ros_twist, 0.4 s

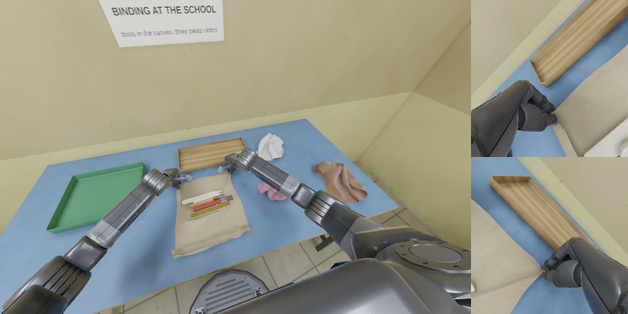R 564 -139 24, 5 0 -100, 98 21 5, 0, tips 15 42 125, 22 51 126, 4 47 126, -12 47 122, -28 49 109. L 550 119 26, 5 0 -100, -99 12 -5, 0, tips 14 -39 126, 21 -52 126, 3 -47 126, -13 -47 122, -27 -49 110. Base. Camera 71 -22 663, 66 -19 -73, -27 -96 0

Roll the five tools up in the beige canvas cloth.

right_twist: {linear: {x: 0.011, y: -0.010, z: -0.002}, angular: {x: 0.00, y: 0.00, z: 0.00}}
right_gripper: {position: 0.000}
right_thumb: {thumb_x: 0.000, thumb_y: 0.000, thumb_z: 0.000}
right_index: {index_x: 0.000, index_y: 0.000, index_z: 0.000}
right_middle: {middle_x: 0.000, middle_y: 0.000, middle_z: 0.000}
right_ring: {ring_x: 0.000, ring_y: 0.000, ring_z: 0.000}
right_little: {little_x: 0.000, little_y: 0.000, little_z: 0.000}
left_twist: {linear: {x: 0.026, y: -0.011, z: -0.002}, angular: {x: 0.00, y: 0.00, z: -0.02}}
left_gripper: {position: 0.000}
left_thumb: {thumb_x: 0.000, thumb_y: 0.000, thumb_z: 0.000}
left_index: {index_x: 0.000, index_y: 0.000, index_z: 0.000}
left_middle: {middle_x: 0.000, middle_y: 0.000, middle_z: 0.000}
left_ring: {ring_x: 0.000, ring_y: 0.000, ring_z: 0.000}
left_little: {little_x: 0.000, little_y: 0.000, little_z: 0.000}
cmd_vel: {linear: {x: 0.000, y: 0.000}, angular: {z: 0.000}}
